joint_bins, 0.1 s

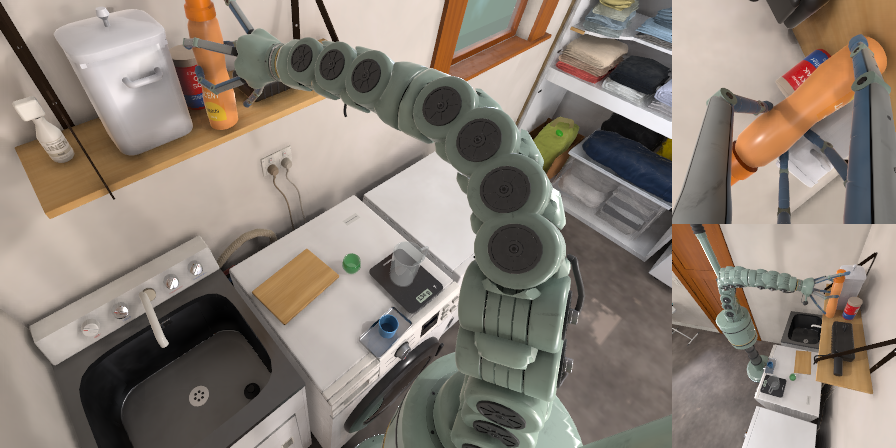R joints -22 7 23 17 -2 4 -131, 796 6 1688, 95 21 -23, -22 98 1, 62, tips 0 -37 191, 124 -40 177, 21 30 191, -23 31 191, -122 -40 178. Torso joints 484. Camera 76 288 2060, 48 -42 -77, -64 -77 3

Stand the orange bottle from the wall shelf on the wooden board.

130 128 126 128 129 129 132 66 128 128 128 125 129 130 128 128 128 128 128 128 131 129 130 128
